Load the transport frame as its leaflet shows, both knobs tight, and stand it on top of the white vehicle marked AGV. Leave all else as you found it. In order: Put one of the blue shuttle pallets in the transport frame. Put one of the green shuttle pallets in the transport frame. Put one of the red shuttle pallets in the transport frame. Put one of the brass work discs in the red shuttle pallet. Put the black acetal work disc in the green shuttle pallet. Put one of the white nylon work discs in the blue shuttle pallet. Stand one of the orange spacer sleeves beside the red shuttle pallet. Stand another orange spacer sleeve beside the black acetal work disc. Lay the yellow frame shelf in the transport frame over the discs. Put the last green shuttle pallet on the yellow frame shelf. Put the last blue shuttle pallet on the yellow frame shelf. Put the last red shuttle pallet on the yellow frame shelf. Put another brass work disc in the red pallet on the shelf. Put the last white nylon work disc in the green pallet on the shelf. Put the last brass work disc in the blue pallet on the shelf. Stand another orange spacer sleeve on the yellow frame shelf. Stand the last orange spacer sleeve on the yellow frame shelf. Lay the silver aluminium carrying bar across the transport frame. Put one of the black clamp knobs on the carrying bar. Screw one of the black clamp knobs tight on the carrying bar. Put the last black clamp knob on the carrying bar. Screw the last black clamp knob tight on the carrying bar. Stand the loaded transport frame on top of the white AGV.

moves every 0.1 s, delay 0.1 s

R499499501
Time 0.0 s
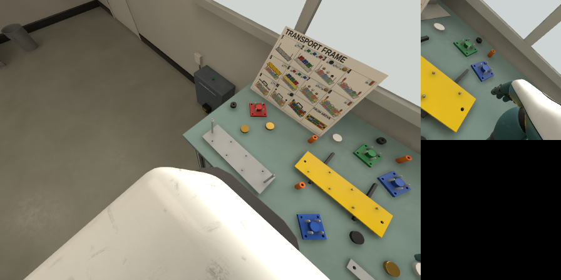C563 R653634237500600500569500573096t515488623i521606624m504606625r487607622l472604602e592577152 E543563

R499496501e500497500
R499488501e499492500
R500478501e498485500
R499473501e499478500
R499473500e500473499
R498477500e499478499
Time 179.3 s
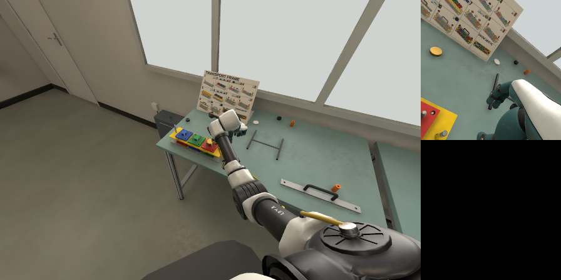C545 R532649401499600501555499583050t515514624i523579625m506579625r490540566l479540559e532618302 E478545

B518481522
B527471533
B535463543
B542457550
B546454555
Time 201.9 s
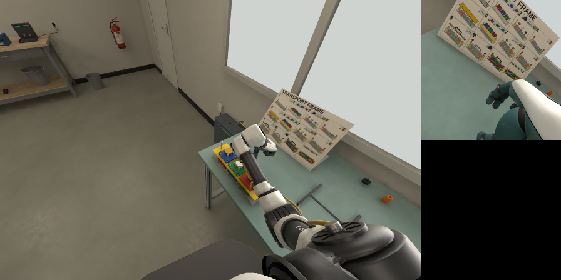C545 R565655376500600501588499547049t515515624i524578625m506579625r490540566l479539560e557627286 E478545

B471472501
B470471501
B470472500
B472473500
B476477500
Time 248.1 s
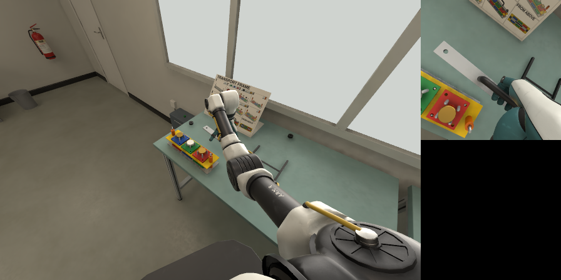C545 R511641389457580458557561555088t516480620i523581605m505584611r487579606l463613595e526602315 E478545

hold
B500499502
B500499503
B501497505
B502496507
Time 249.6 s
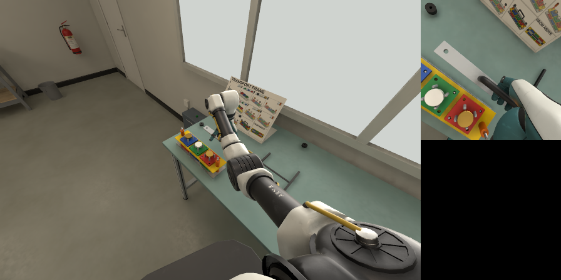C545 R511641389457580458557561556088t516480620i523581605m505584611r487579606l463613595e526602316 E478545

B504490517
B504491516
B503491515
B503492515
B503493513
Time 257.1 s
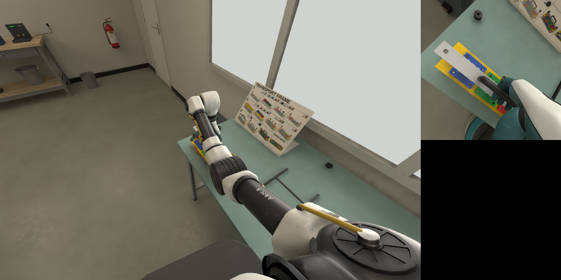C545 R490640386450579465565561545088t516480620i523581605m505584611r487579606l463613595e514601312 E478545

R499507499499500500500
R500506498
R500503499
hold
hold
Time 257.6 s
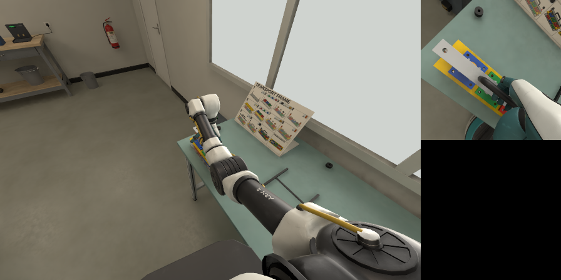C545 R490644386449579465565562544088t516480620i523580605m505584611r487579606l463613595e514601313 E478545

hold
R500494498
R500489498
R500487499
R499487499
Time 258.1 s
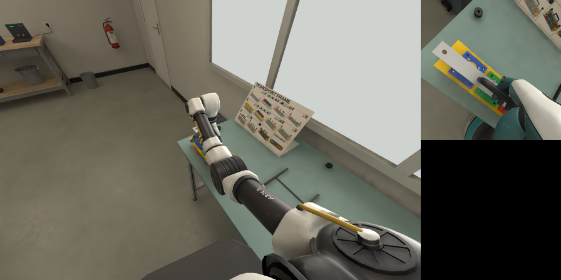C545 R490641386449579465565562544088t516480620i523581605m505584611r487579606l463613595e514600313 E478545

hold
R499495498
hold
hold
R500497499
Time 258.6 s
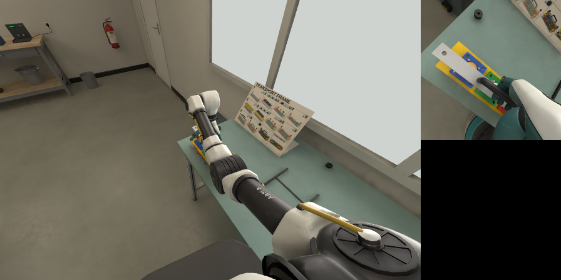C545 R490640386449579465565562544088t516480620i523581605m505584611r487579606l463613595e514600313 E478545

hold
R500499499
R501502500500501500500
R501504500500502500500
R501504500
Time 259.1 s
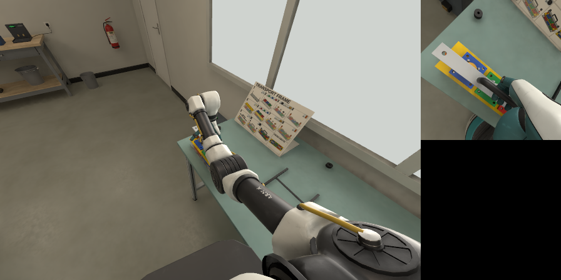C545 R491641386448578465565562543088t516480620i523581605m505584611r487579606l463613595e515600313 E478545

R500505499
R500505498
R499504498
hold
hold
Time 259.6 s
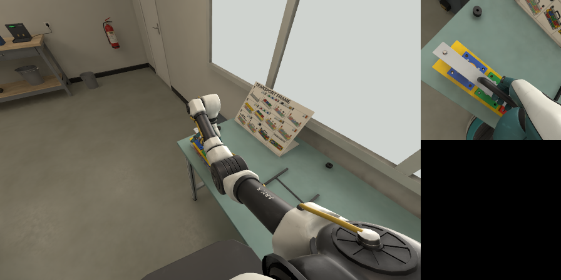C545 R491644386448578465565562543088t516480620i523581605m505584611r487579606l463613595e515601313 E478545

hold
R500501499
R500506498
R500509498
R500508498
hold
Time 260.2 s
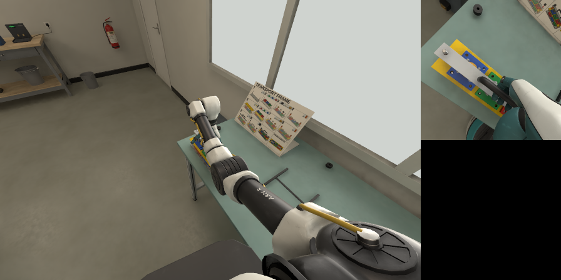C545 R491647387448578465565562543088t516480620i523580605m505584611r487579606l463613595e515601312 E478545

R499501499
hold
hold
hold
R500493498
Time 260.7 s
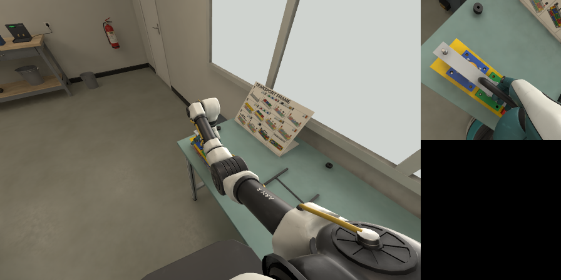C545 R491648387449578465566562543088t516480620i523580605m505584611r487579606l463613595e515601313 E478545

R500489498
hold
hold
R500502499
R500505499
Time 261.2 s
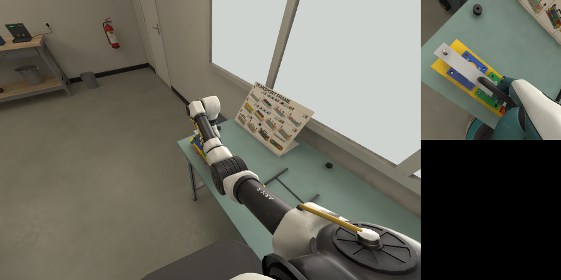C545 R491646387448578465565562543088t516480620i523581605m505584611r487579606l463613595e515601313 E478545

R500505498
hold
hold
R499498499
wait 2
R499493498
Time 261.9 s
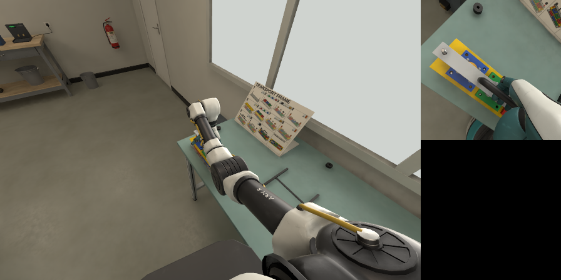C545 R491648387449578465566562543088t516480620i523580605m505584611r487579606l463613595e515601313 E478545

R499489498
hold
R499497499
R499502499
R500505499
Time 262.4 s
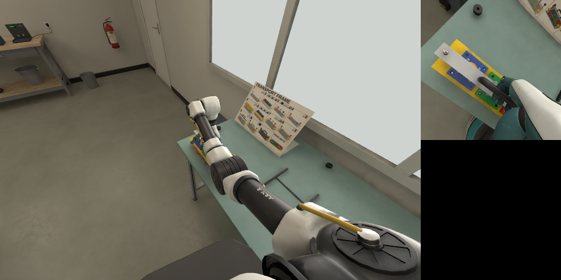C545 R490646387448578465566562543088t516480620i523581605m505584611r487579606l463613595e515601313 E478545

R500505498
hold
hold
hold
R500493499
R500489498
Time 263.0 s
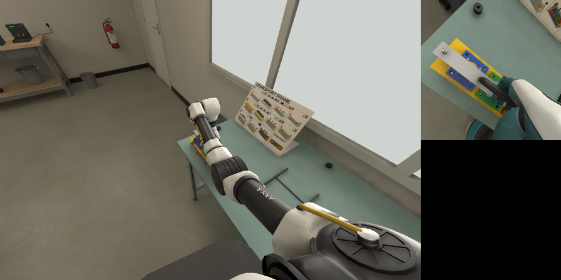C545 R491648387449578465566562543088t516480620i523580605m505584611r487579606l463613595e515601313 E478545

hold
R500497498
R500502499500499500500
R500505499
R500504499
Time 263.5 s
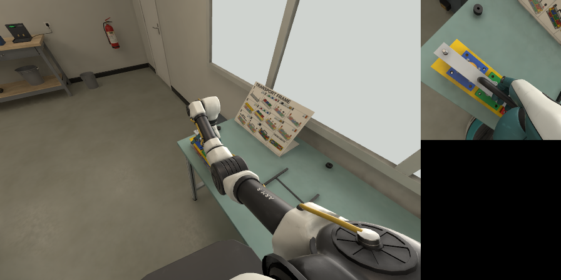C545 R491647387449578465565562543088t516480620i523580605m505584611r487579606l463613595e515601313 E478545

hold
hold
hold
R499494498
R499490498
R499491498
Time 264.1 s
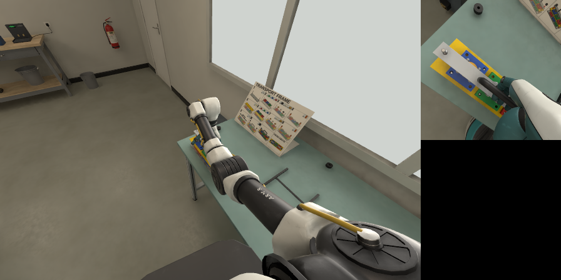C545 R491647387449578465565562543088t516480620i523580605m505584611r487579606l463613595e515601313 E478545

R499496498
R500502498
R500505498
R500505498
hold
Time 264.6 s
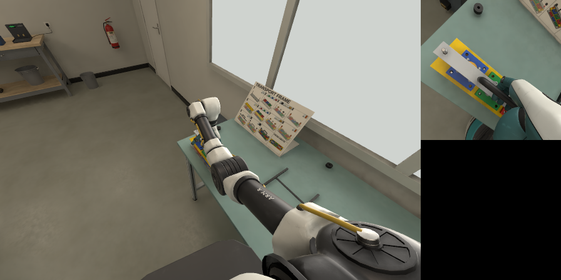C545 R491648386449578465565562543088t516480620i523580605m505584611r487579606l463613595e515601313 E478545

hold
hold
R499493499
R499489499
hold
R500497499
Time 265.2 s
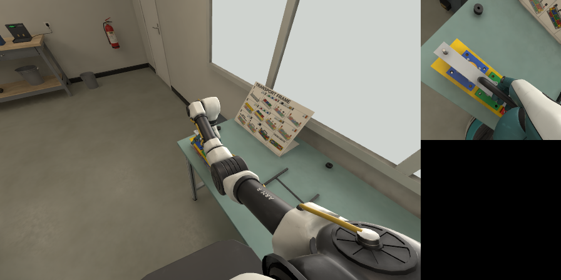C545 R491646387449578465565562544088t516480620i523581605m505584611r487579606l463613595e515601313 E478545

R500502499
R500505499
hold
R499501499
hold
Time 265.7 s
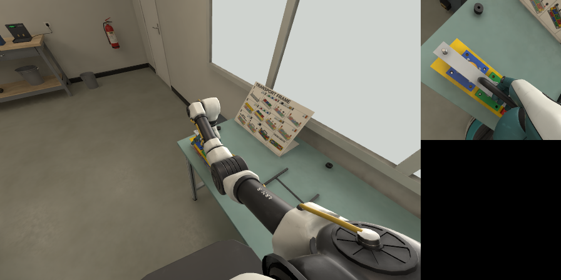C545 R491648387449578465565562544088t516480620i523580605m505584611r487579606l463613595e515601313 E478545

hold
hold
R500494498
R500490498
R499491498
R499496499500501500500
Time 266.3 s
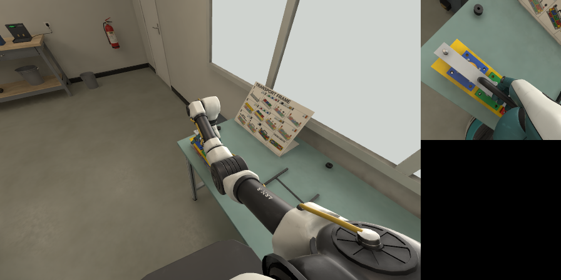C545 R491646387449578465565562543088t516480620i523581605m505584611r487579606l463613595e515601313 E478545

R499502499
R499505499
R499505498
hold
hold
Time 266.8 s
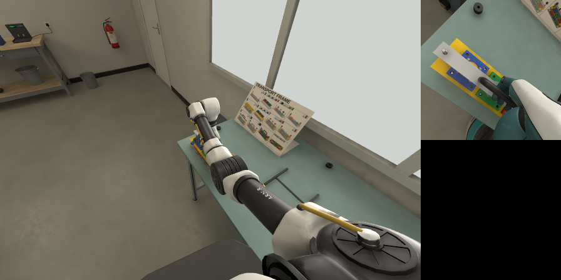C545 R490648387448578465565562543088t516480620i523580605m505584611r487579606l463613595e515601313 E478545

hold
R500493498
R500489498
R500491499
R500497499501499500500
R500502499
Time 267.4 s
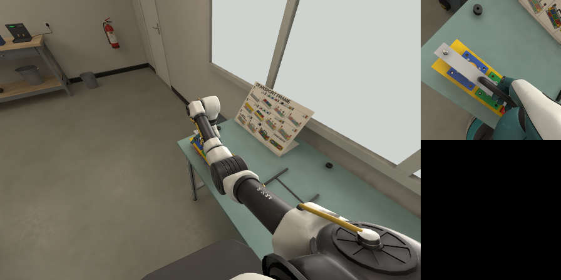C545 R491646387448578465565562543088t516480620i523581605m505584611r487579606l463613595e515601313 E478545

R500505499
R500504498
hold
hold
hold
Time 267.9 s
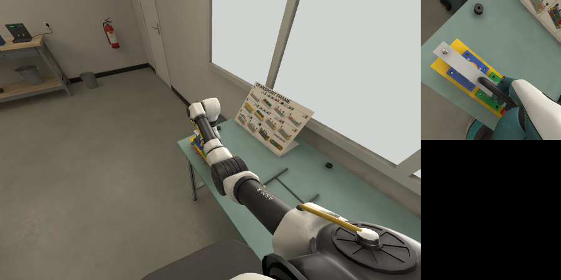C545 R491648387449578465565562544088t516480620i523580605m505584611r487579606l463613595e515601312 E478545

R499494499
R499490499
R499491499500501500500
hold
R500502498
R500505498
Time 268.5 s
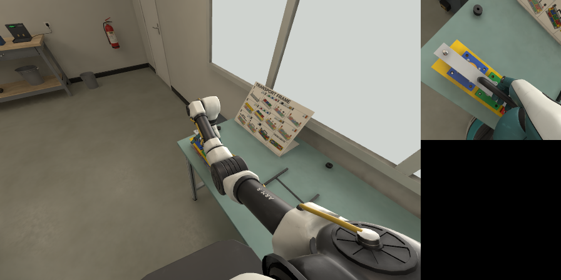C545 R491646387448578465565562543088t516480620i523581605m505584611r487579606l463613595e515601312 E478545

R500505498
hold
hold
hold
R499495499499500499500
R499491500497500498500
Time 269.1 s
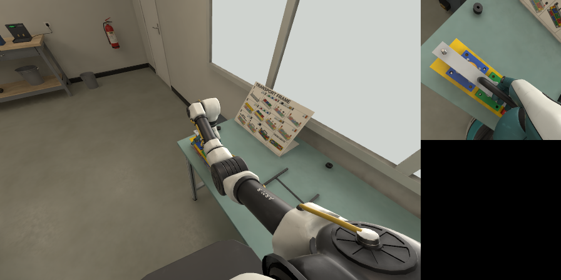C545 R491648387448578465566562543088t516480620i523580605m505584611r487579606l463613595e515601313 E478545

R499489500
R499491499499500499500
R499493499
hold
hold
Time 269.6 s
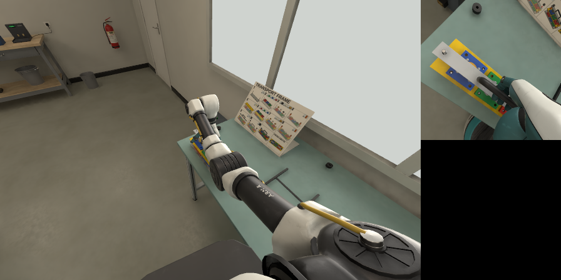C545 R490645387450578463567562541088t516480620i523581605m505584611r487579606l463613595e514598314 E478545

hold
hold
R501498499
hold
hold
R500497498
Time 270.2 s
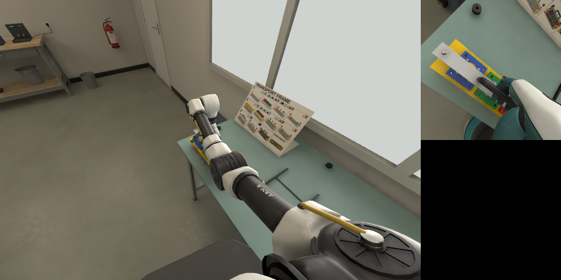C545 R491645387450578463566562541088t516480620i523581605m505584611r487579606l463613595e514598314 E478545

hold
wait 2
R500498498500499499500
R501498499
hold
R500497499
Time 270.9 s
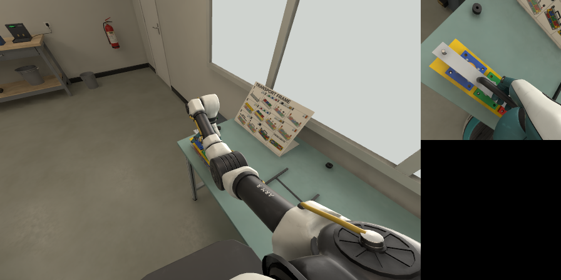C545 R491645387450578462566562542088t516480620i523581605m505584611r487579606l463613595e514598315 E478545

hold
hold
hold
R500500498502500501500
R501503497503500501500
R501505497502500501500
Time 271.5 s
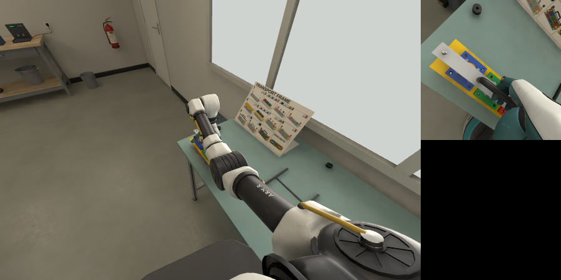C545 R491646387450578464566562543088t516480620i523581605m505584611r487579606l463613595e515600313 E478545

R500504498
hold
hold
hold
R505502503
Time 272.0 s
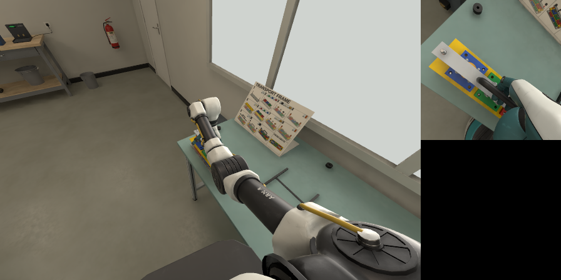C545 R491648387449578464565562543088t516480620i523580605m505584611r487579606l463613595e515601313 E478545

R511503507
R518498511500501500500
R519489512
R513478508
R505470502
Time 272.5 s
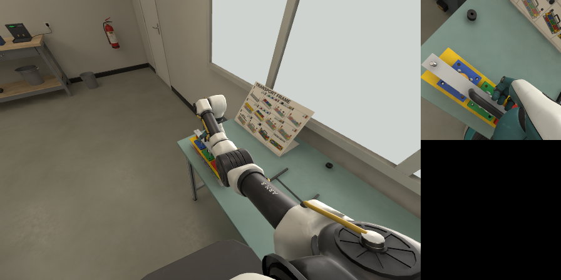C545 R499645392449578465566562542088t516480620i523580605m505584611r487579606l463613595e519596317 E478545

R500466498
R499470497
R499481498
R499491499
hold
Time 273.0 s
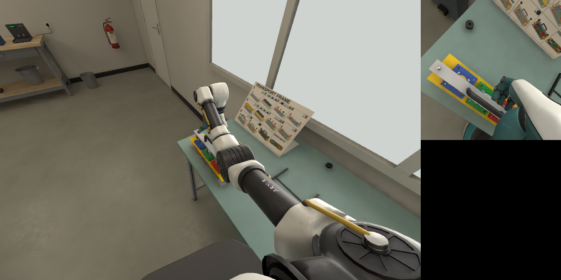C545 R499634392449578465566562543088t516480620i523580605m505584611r487579606l463613595e519594319 E478545

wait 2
Ri500501502
Rt500502501i500506512m500503504r500495499l501498502
Rt500504502i500518518m500508508r501480491l503478510
Rt500507503i501526514m501513511r502467475l509444504
Ri500519506m501518510r503469465l514431473
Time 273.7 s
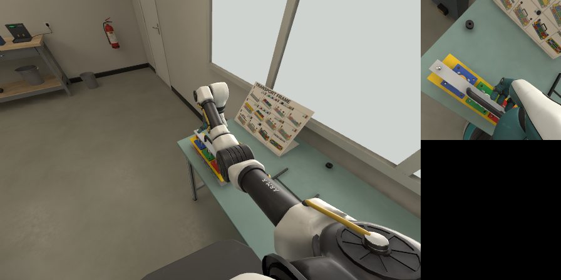C545 R499634392449578465566562543092t515481621i523589618m505588615r487571604l464607598e519594319 E478545

Ri500506501m501513506r502482472l513453458
R500498498r501494485l506482464
Rl501498486
Rm500501500r500500498l500500496
R506498498501500499500t499512501i500485501m500488500r500500498l500500497
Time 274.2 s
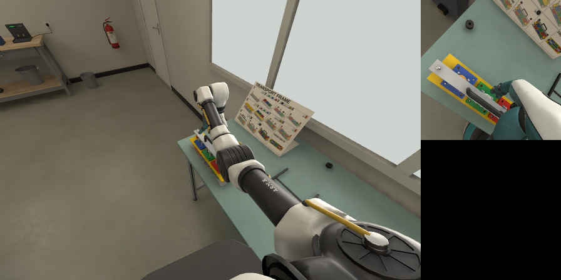C545 R499634392449578465566562543096t516487623i524606624m506606625r490540568l479539563e519594318 E478545

R517499497501500498500i500484501
R532500496502500497500t500514501i500487500m500488500
R546500494503500495500i500488500m500488500
R556501493504500494500i500487500m500488500
R561501493504500494500i500487500m500488500
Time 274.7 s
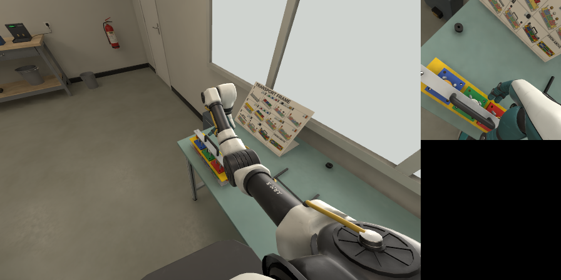C545 R514635391453582468569557545068t515504626i524585625m506588625r490540566l479539560e529602316 E478545

R562501493504500494500t500503498i500495500m500489500
R562501493504500494500t500509499i500497500m500495500
R561501493504500494500t500512500m500496500
R562501493504500494500t500501500
R561501493504500494500t500508500i500495500m500494499r500500499l500500499
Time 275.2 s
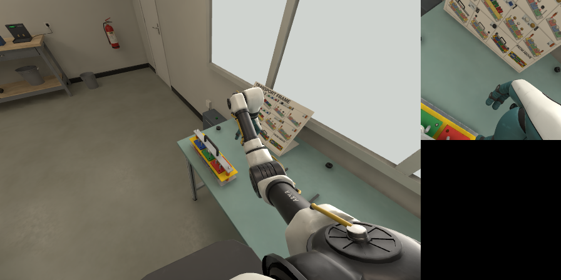C545 R546637388462589474574546548048t515513624i524576625m506576625r490540566l479539560e551608311 E478545

R561501493504500494500t500504500i500499500m501499500r500500501
R562500493504501493500t500505500i500501500
R562500492504501493500t500502500r500500501
R561501492505500494500i500501500m500501500l501500500
R561501493505500494500
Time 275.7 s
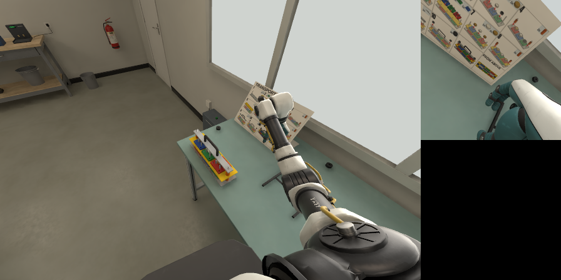C545 R578638386472594480579534551043t515517624i524575625m507575625r490540566l478539559e575607303 E478545

R562501493504500494500
R561501493504500494500
R562501493504500494500
R562501493505501493500
R562501493505501493500
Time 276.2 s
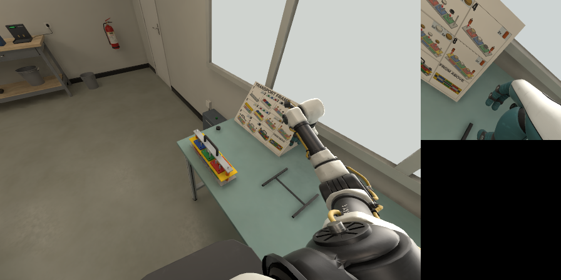C545 R610640384482597487582522553043t515518624i524575625m507575625r490540566l479539559e595598294 E478545

R561501492505500493500
R562501493504500494500
R561501493504501494500
R560501493505501494500
R558501493505500493500
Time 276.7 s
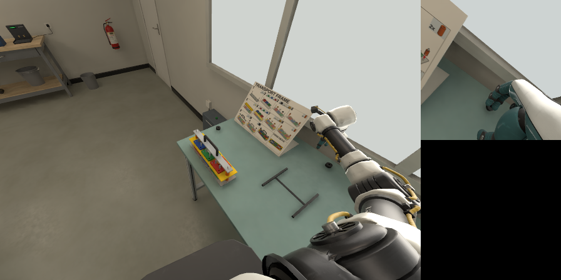C545 R642642381492600495584510553043t515518624i524575625m507575625r490540566l479539559e602589291 E478545

R551501494504500494500
R538501495503500495500
R522501496
R508500497
hold
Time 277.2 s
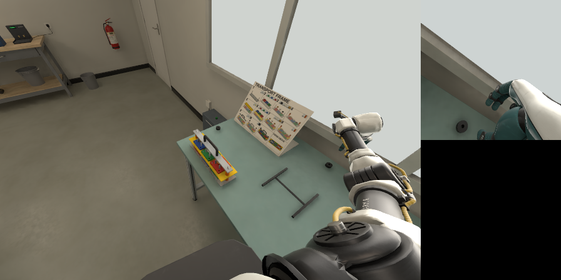C545 R664643380499600500584501554043t515518624i524575625m507575625r490540566l479539559e598588298 E478545

hold
hold
hold
hold
R496497497
R495496496
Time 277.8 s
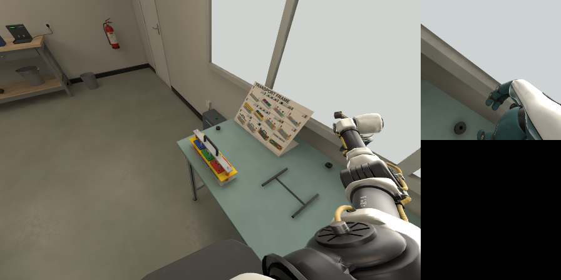C545 R664643380499600500584501554043t515518624i524575625m507575625r490540566l479539559e598588298 E478545

hold
R497497496
hold
hold
hold
